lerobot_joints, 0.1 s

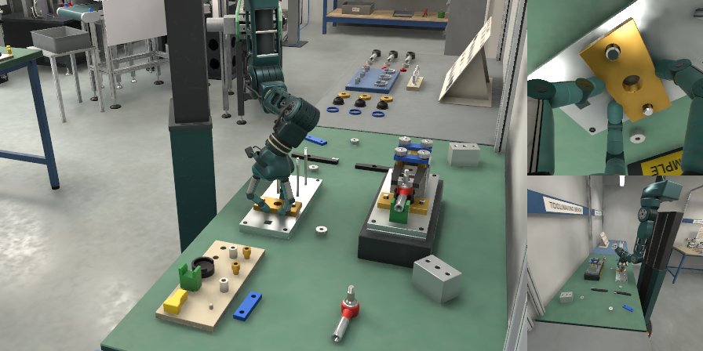R joints 79 -2 98 -38 -101 -87, 71 -278 36, 4 2 -100, 100 2 4, 47, tips 0 -21 146, 46 27 152, -18 10 148. Torso joints 837. Base. Camera -103 -1476 699, 11 90 -43, 99 -13 -2
{"j1.pos": 79.4, "j2.pos": -2.1, "j3.pos": 97.6, "j4.pos": -37.9, "j5.pos": -101.0, "j6.pos": -86.7, "grip.pos": 32, "thumb_x.pos": 0.0, "thumb_y.pos": -20.9, "thumb_z.pos": 146.2, "index_x.pos": 46.4, "index_y.pos": 26.8, "index_z.pos": 152.3, "middle_x.pos": -18.1, "middle_y.pos": 10.5, "middle_z.pos": 148.2, "t1.pos": 837.2, "forward.pos": 0.0, "left.pos": 0.0, "turn_left.pos": 0.0}

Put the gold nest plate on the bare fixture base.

{"j1.pos": 79.4, "j2.pos": -2.0, "j3.pos": 97.6, "j4.pos": -37.8, "j5.pos": -101.1, "j6.pos": -86.8, "grip.pos": 22, "thumb_x.pos": 0.0, "thumb_y.pos": -9.7, "thumb_z.pos": 140.2, "index_x.pos": -3.0, "index_y.pos": -1.4, "index_z.pos": 131.0, "middle_x.pos": 7.1, "middle_y.pos": -4.2, "middle_z.pos": 130.3, "t1.pos": 837.3, "forward.pos": 0.2, "left.pos": 0.0, "turn_left.pos": 0.0}
